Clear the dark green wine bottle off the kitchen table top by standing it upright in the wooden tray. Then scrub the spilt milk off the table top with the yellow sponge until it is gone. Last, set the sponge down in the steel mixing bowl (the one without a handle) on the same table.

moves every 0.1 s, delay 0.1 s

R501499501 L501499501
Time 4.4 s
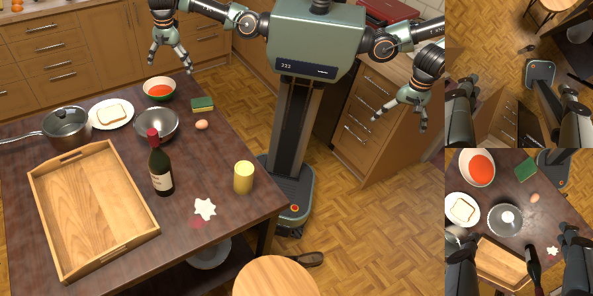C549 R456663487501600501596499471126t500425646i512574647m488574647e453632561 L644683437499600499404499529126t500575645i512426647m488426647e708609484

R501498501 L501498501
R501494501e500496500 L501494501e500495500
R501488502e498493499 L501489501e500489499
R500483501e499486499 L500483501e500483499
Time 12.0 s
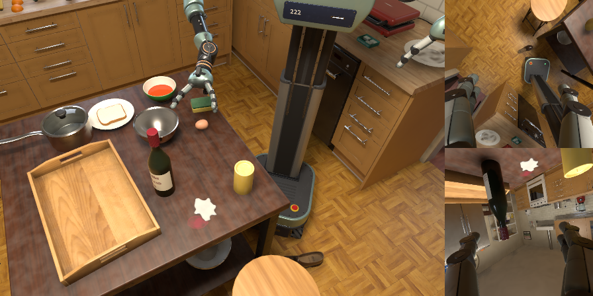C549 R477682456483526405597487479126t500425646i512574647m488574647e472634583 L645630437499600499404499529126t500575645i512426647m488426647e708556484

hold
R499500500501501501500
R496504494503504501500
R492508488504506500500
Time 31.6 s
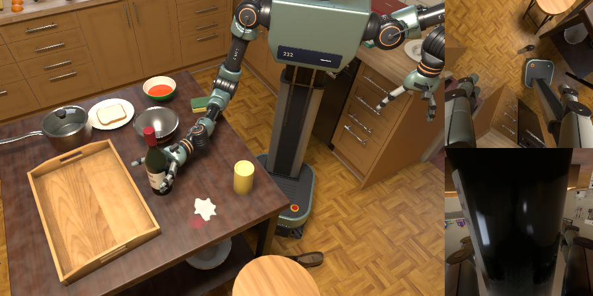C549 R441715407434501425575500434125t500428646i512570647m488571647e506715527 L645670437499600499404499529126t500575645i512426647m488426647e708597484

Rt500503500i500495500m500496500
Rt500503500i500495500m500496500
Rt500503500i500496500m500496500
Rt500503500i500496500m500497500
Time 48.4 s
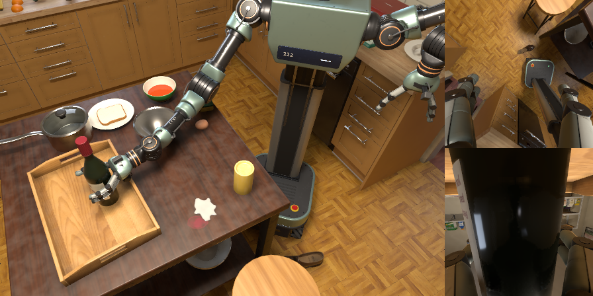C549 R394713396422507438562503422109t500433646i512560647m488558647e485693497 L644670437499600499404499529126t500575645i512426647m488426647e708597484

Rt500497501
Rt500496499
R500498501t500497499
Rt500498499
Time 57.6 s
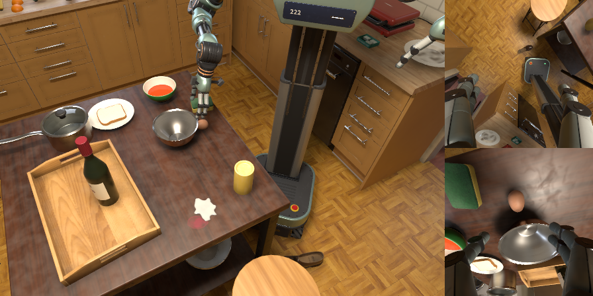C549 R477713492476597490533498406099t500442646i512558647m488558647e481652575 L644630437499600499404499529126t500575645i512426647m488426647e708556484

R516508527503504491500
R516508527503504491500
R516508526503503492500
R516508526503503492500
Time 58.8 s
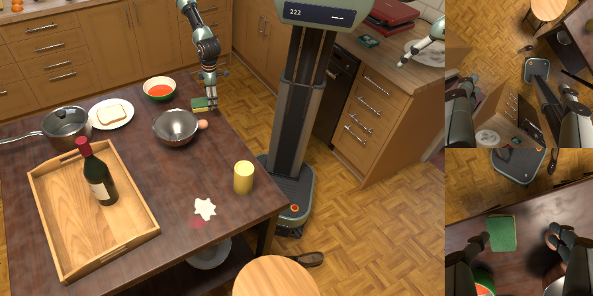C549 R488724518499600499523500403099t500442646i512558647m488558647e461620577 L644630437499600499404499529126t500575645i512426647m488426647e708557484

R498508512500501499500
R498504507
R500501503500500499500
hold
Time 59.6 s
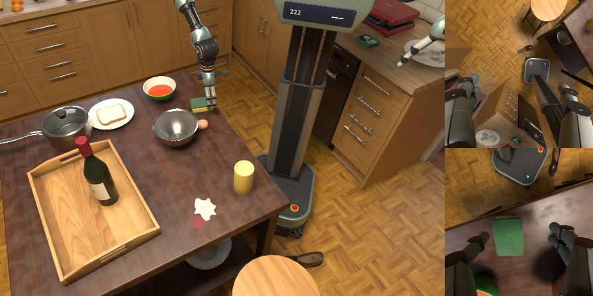C549 R487727522501600500522499402099t500442646i512558647m488558647e459616575 L644630437499600499404499529126t500575645i512426647m488426647e708556484

R492507505
R491510506
R492509506
R491509507
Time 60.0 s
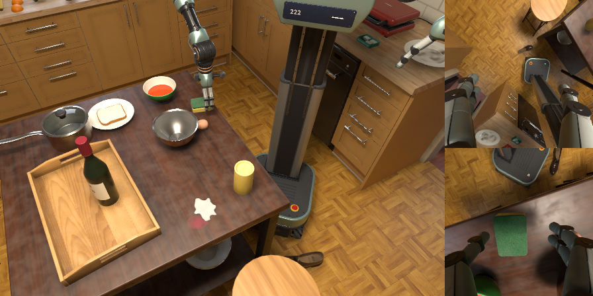C549 R484731523501600500522499402099t500442646i512558647m488558647e460617576 L644630437499600499404499529126t500575645i512426647m488426647e708556484

R491509507
R493509504
R495508502
R497509502
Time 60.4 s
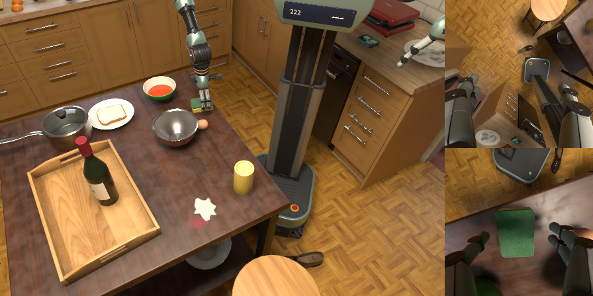C549 R481735525501600500522499402099t500442646i512558647m488558647e462619579 L644630437499600499404499529126t500575645i512426647m488426647e708557484

R498509502
R498509502
R498507502
R499504501
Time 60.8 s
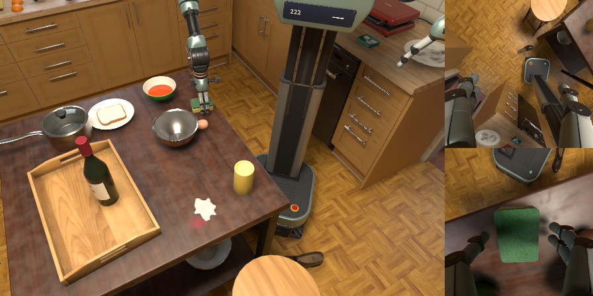C549 R480738526501600500522499402099t500442646i512558647m488558647e469626584 L645630438499600499404499529126t500575645i512426647m488426647e708556484

hold
hold
hold
R500500501t500507500i500495500m500496500
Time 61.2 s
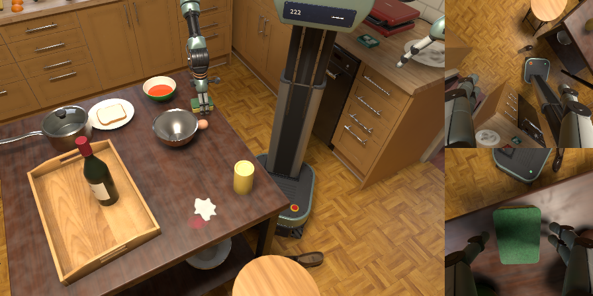C549 R479739526501600499522499402099t500442646i512558647m488558647e470628585 L645630438499600499404499529126t500575645i512426647m488426647e708556484

hold
Rt500505500i500495500
Ri500495500m500496500
Ri500495500m500496500
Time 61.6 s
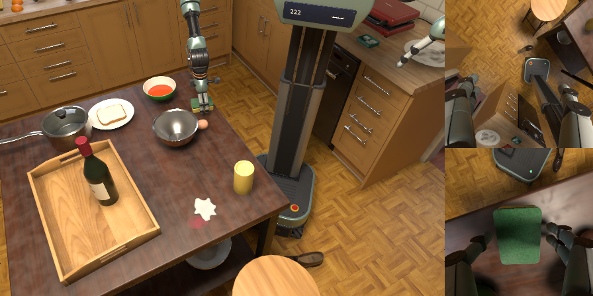C549 R479739526501600499522499402089t500448645i512553647m488554647e470628585 L645630438499600499404499529126t500575645i512426647m488426647e708556484

Rt500501500i500495500m500496500
Rt500502500i500495500m500496500
Rt500503500i500495500m500496500
Rt500503500i500495500m500496500
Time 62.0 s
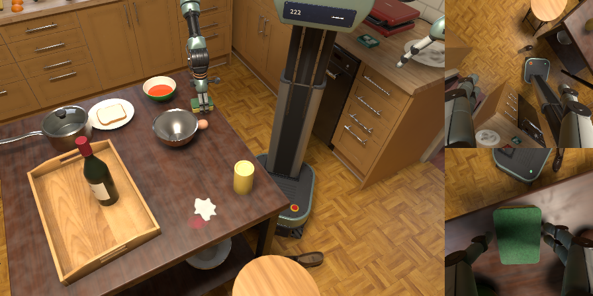C549 R479739526501600499522499402082t500449646i512547646m488549647e470628585 L645630438499600499404499529126t500575645i512426647m488426647e708556484

Rt500503500i500495500m500496500
Rt500503500i500495500m500496500
Rt500504500i500495500m500495500
Ri500495500m500495500
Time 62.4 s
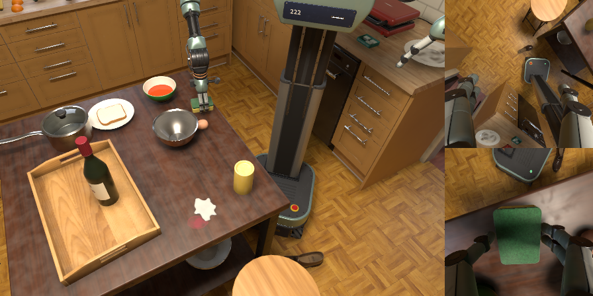C549 R479739526501600499522499402074t500452645i512541646m488545647e470628585 L645630438499600499404499529126t500575645i512426647m488426647e708556484

Rt500504500i500495500m500495500
Rt500504500i500495500m500495500
Rt500505500i500495500m500495500
Rt500505500i500495500m500495500
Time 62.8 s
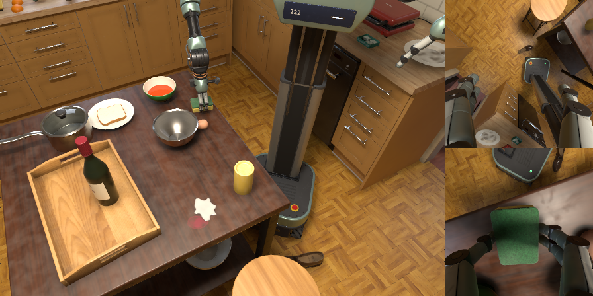C549 R479739526501600499522499402064t500456645i512536647m488539647e470628585 L645630438499600499404499529126t500575645i512426647m488426647e708556484

Rt500505500i500495500m500495500
Rt500505500i500495500m500495500
Rt500505500i500495500m500495500
Rt500505500i500495500m500495500
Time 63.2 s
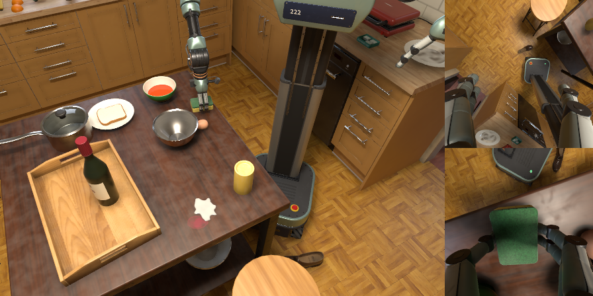C549 R479739526501600499522499402058t500459646i512533647m488535647e470628585 L645630438499600499404499529126t500575645i512426647m488426647e708556484

Rt500505500i500495500m500494500
Rt500505500i500494500
Rt500500499m500494500
Ri500494499m500494499
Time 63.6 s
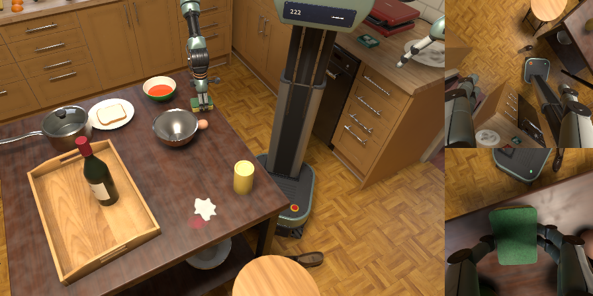C549 R479739526501600499522499402054t500461646i512531647m488532647e470628585 L645630438499600499404499529126t500575645i512426647m488426647e708556484

Ri500493499m500493499
Rt500501500m500493499
Rt500501500
Ri500494500m500494500
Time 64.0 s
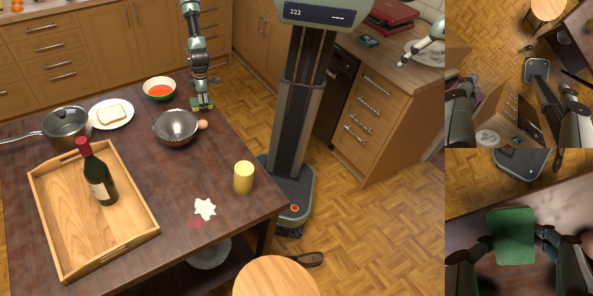C549 R479739526501600499522499402054t500457645i512527647m488528647e470628585 L645630438499600499404499529126t500575645i512426647m488426647e708556484

Rt500501500m500494500
Rt500501500i500494499m500494499
Rt500501500i500493499m500493499
Rt500501500i500493499m500493499
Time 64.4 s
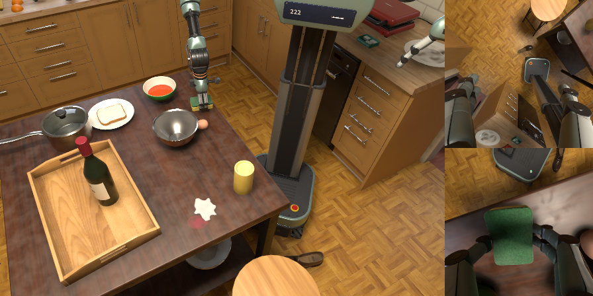C549 R479739526501600499522499402053t500455645i512524647m488525647e470628585 L645630438499600499404499529126t500575645i512426647m488426647e708556484

Rt500501500
Rt500501500i500494499m500493499
Rt500501500i500494499
Rt500501500m500494499
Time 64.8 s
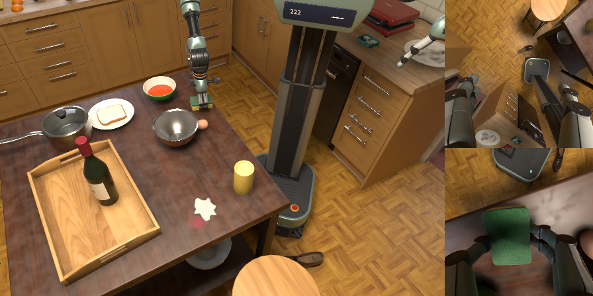C549 R479739526501600499522499402052t500452645i512521647m488521647e470628585 L645630438499600499404499529126t500575645i512426647m488426647e708556484

Ri500494499m500494499
Ri500494500m500494500
Rm500494500
Ri500494499m500493499
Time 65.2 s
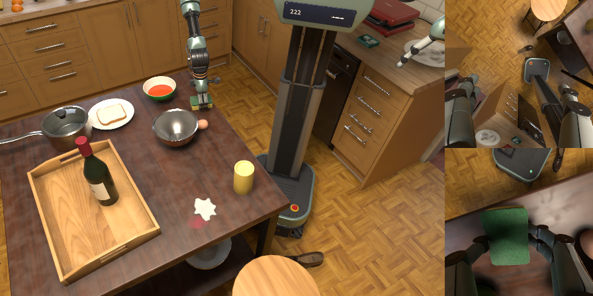C549 R479739526501600500522499402051t500450645i512518647m488518648e470628585 L645630438499600499404499529126t500575645i512426647m488426647e708556484

Ri500492499m500492499
Rm500492499
Ri500493499m500492499
Ri500492499m500491499
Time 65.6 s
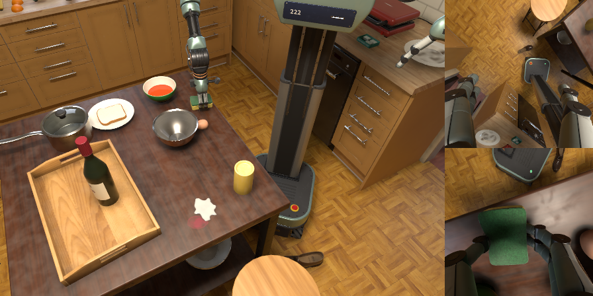C549 R479739526501600499522499402048t500449645i512515648m488515648e470628585 L645630438499600499404499529126t500575645i512426647m488426647e708556484

Rt500503501i500492499m500491499
Ri500492498m500491498
Ri500491498m500496498
Rt500504500i500491498
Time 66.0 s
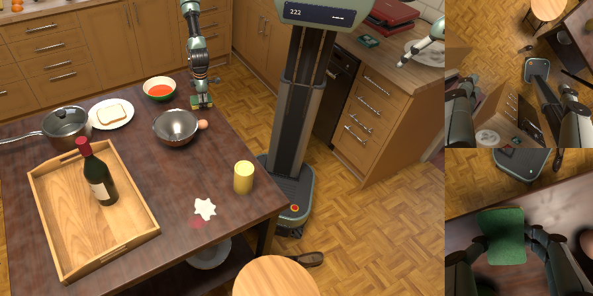C549 R479739526501600499522499402046t500447645i512511648m488510649e470628585 L645630438499600499404499529126t500575645i512426647m488426647e708556484

hold
Rt500509500i500494497m500493497
Rt500519499i500489494m500486494
Rt500527498i500483491m500480491
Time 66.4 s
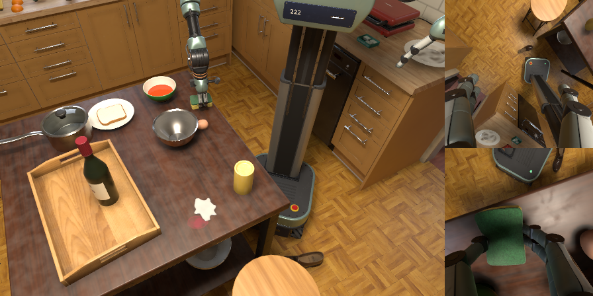C549 R479739526501600500522499402044t500448645i512507648m488510647e470628585 L645630438499600499404499529126t500575645i512426647m488426647e708556484

Rt500528497i500482491m500480491
Rt500525497i500483492m500482492
Rt500523496i500484493m500484493
Ri500484493m500484493
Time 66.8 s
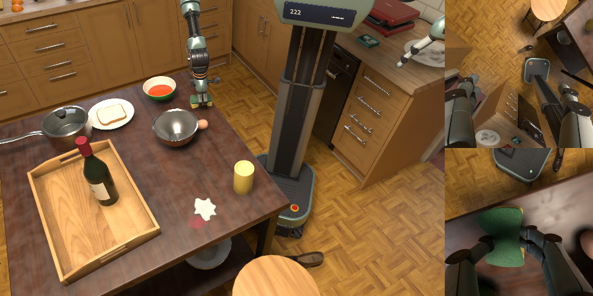C549 R479739526501600500522499402023t500461645i512500644m488500644e470628585 L645630438499600499404499529126t500575645i512426647m488426647e708556484

R501500500t500522495i500484493
Rm500484493
Rt500522495
R500499500t500522495
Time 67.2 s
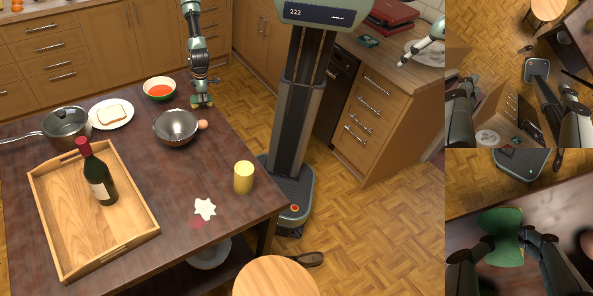C549 R479740526501600500522499402019t500462645i512498645m488498645e471628585 L645630438499600499404499529126t500575645i512426647m488426647e708556484

Rt500523495i500485492
R501498499
R504494498
R507488496
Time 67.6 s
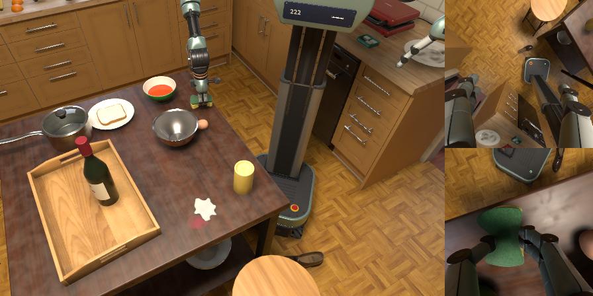C549 R480739525501600499522499402018t500463645i512498646m488498646e471628585 L645630438499600499404499529126t500575645i512426647m488426647e708557484

R508486495
R509485494
R512483490500500501500
R516482487500499503500
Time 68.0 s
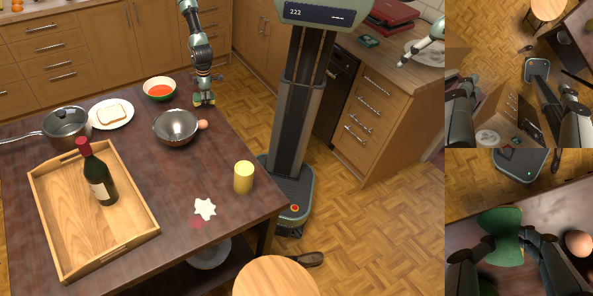C549 R483733523501600500522499403018t500463645i512498646m488498646e466624582 L644630438499600499404499529126t500575645i512426647m488426647e708556484

R518481486499498503500
R519480486499498503500
R518481485499498503500
R517482484499498503500
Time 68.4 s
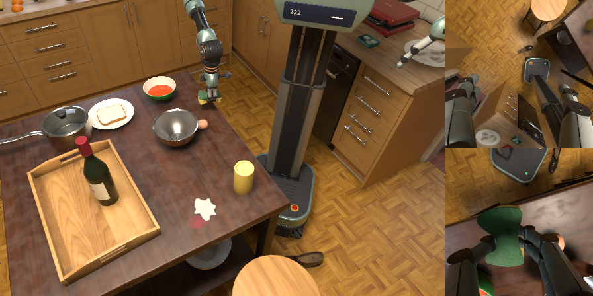C549 R490725517496600499524500403018t500463645i512498646m488498646e471629584 L645630438499600499404499529126t500575645i512426647m488426647e708556484

R515486479499496504500
R513490474498494505500
R512491470498493505500
R513490468498493506500
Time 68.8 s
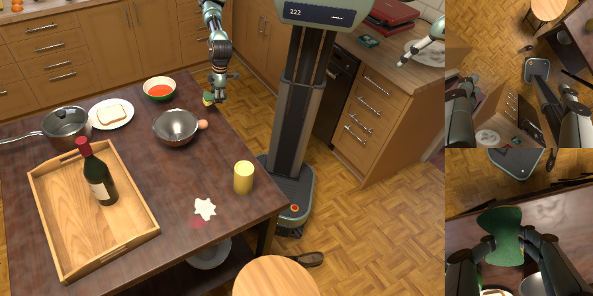C549 R496720507491599496531499405018t500463645i512498646m488498646e491649588 L644630438499600499404499529126t500575645i512426647m488426647e708556484

R513490466498493506500
R513490466498492506500
R513490466498492506500
R512491468498492505500
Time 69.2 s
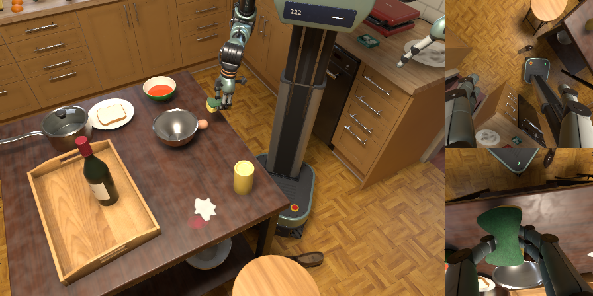C549 R502716492483598491542499409018t500463645i512498646m488498646e524669575 L645630438499600499404499529126t500575645i512426647m488426647e708556484

R505494468498492504500
R495499468499492503500
R489501467499492502500
R487502467498492501500
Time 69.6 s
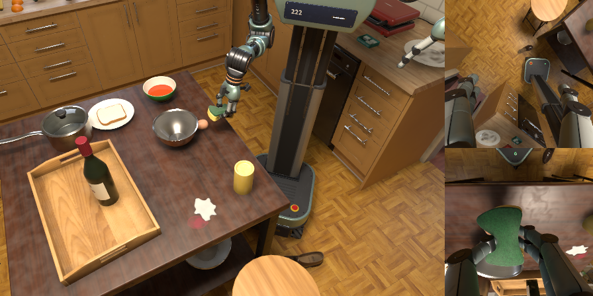C549 R503714477479597487552500415018t500463645i512498646m488498646e543675559 L645630437499600499404499529126t500575645i512426647m488426647e708556484

R488502469498492501500
R489502469499492502500
R490501468499492502500
R490501469498492501500
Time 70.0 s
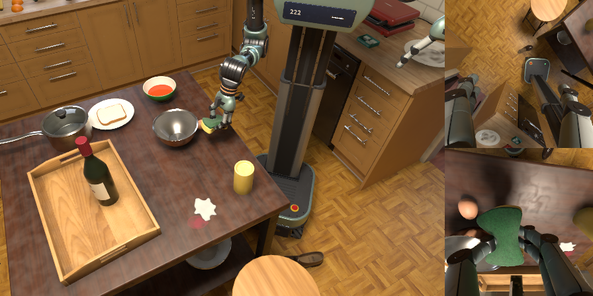C549 R498715463479596483562500422018t500463645i512498646m488498646e536678547 L644630437499600499404499529126t500575645i512426647m488426647e708556484

R490501470498492501500
R489502469499492501500
R489502468499491501500
R489502468499491501500
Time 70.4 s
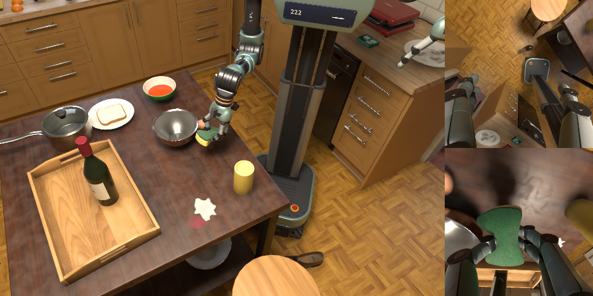C549 R494716449480596480571500430018t500463645i512498646m488498646e530679536 L645630437499600499404499529126t500575645i512426647m488426647e708557484

R490503470499493500500
R492504471500495500500
R493506472501495499500
R494506472501495498500
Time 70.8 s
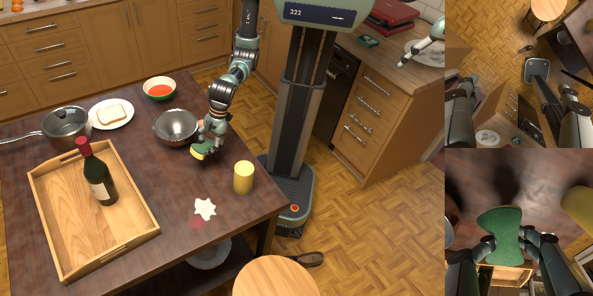C549 R490718435482596478578500437018t500463645i512498646m488498646e525678524 L645630437499600499404499529126t500575645i512426647m488426647e708557484

R493506472502495499500
R493506472502495499500
R493506471501496498500
R493506472501496498500
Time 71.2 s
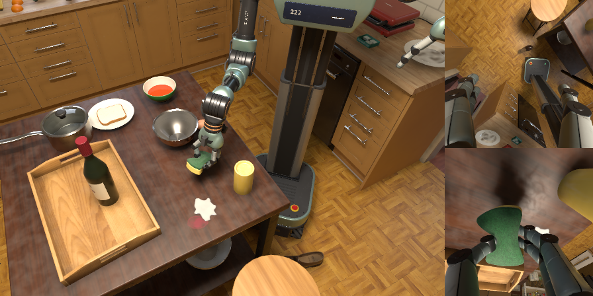C549 R488721422485597480582500443018t500463645i512498646m488498646e521675511 L645630437499600499404499529126t500575645i512426647m488426647e708557484

R493506473501495499500
R493506473501495499500
R493506473501495499500
R494506472502495499500
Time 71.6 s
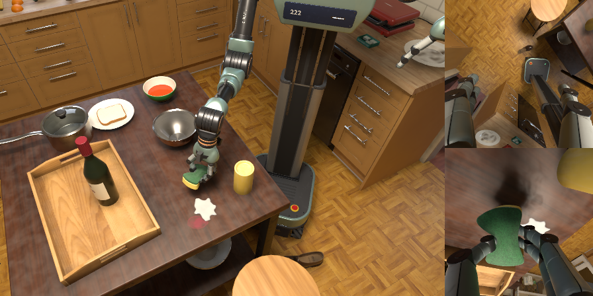C549 R485724410489598481586500448018t500463645i512498646m488498646e516669499 L645630437499600499404499529126t500575645i512426647m488426647e708557484

R494506478502496499500
R494506484501497499500
R494507490501498499500
R494505492502498499500
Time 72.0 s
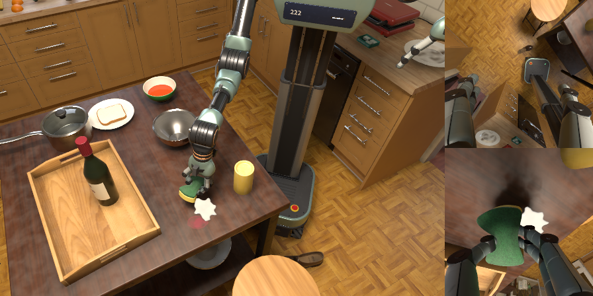C549 R483728401491598484588500453018t500463645i512498646m488498646e512660487 L645630437499600499404499529126t500575645i512426647m488426647e708557484

R496503495501498499500
hold
hold
hold
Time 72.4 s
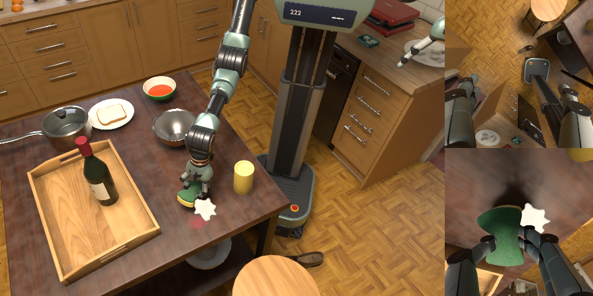C549 R482729398493599485589500455018t500463645i512498646m488498646e510655482 L645630437499600499404499529126t500575645i512426647m488426647e708557484

hold
hold
R499499502
R499499503
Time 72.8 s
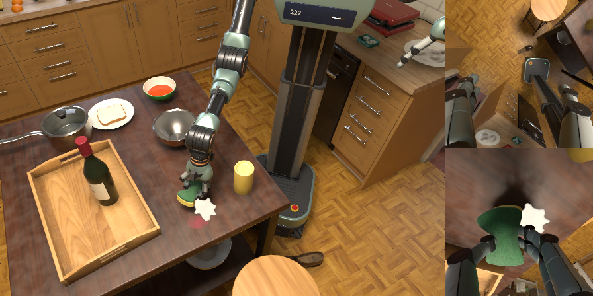C549 R482729399493599485589500455018t500463645i512498646m488498646e510655482 L645630437499600499404499529126t500575645i512426647m488426647e708557484

hold
hold
hold
R499498501
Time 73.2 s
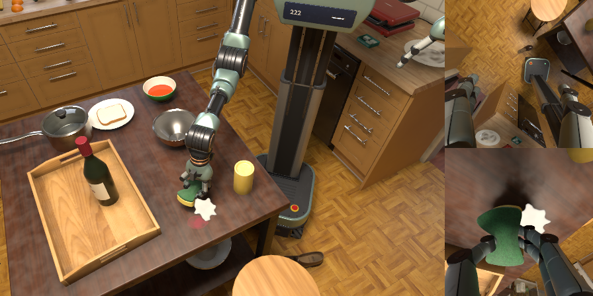C549 R481729399493599485589500455018t500463645i512498646m488498646e510656483 L645630437499600499404499529126t500575645i512426647m488426647e708557484

L500501502
Re499502498 L500503502e499503499
Re500506499 L500505502e499505500
R500498502e500509500 L500506502e498506501
